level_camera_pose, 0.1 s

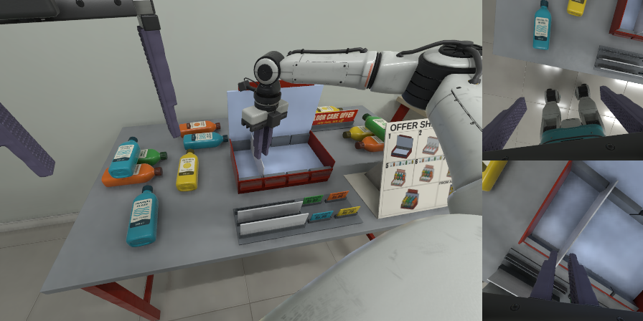R 65 400 465, -1 100 1, 81 0 59, 20. L -151 137 179, 0 100 0, 87 0 50, 128. Base. Head -30 43. Camera 549, 0 68 73, 100 0 0
R516600366499600501581500559020 L462534295500600500587500550128 B500500500 E500500

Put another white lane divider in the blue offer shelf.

R517600360499600500571500571020
